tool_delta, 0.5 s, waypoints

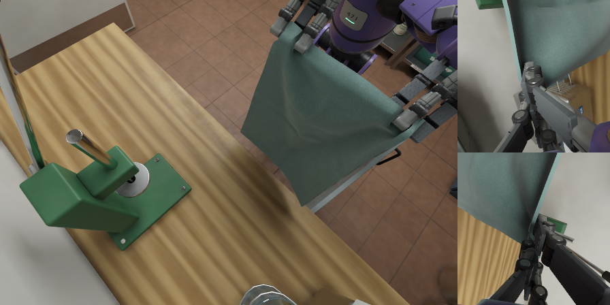R 130 295 336, -55 56 -62, -37 -83 -42, 0. L 292 294 174, -64 55 -54, 42 83 36, 0. Camera 1605, 6 93 36, 100 -7 0

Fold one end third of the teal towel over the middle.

R503466493522499502501 L502541483477500500500
